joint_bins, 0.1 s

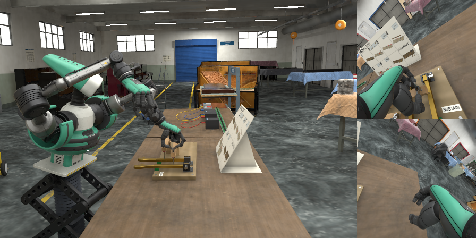R joints 152 53 -107 95 92 -90 52, 538 -259 1183, -1 0 -100, 97 -24 -1, 31, tips 15 24 125, 24 69 125, 7 70 125, -10 40 66, -22 39 60. L joints 129 17 -110 95 80 -85 103, 557 17 974, -1 -1 -100, -89 -46 1, 19, tips 17 -23 106, 17 -70 107, 6 -45 63, -10 -43 56, -22 -42 51. Torso joints 186. Base. Camera 1030 -1336 1376, -31 93 -18, 95 31 -2

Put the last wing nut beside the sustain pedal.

128 128 128 128 128 128 128 82 128 128 128 128 128 128 128 128 128 128 128 128 128 128 128 128 128 128 128 128 128 128 11 128 128 128 128 128 128 128 128 128 128 128 128 128 128 128 128 128 128 128
